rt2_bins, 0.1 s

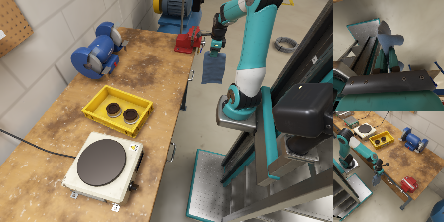R 378 -430 1035, 0 0 -100, 0 -100 0, 9. Camera 416 463 1644, 16 -58 -80, -97 -25 -1

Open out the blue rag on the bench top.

0 128 128 131 128 128 128 240
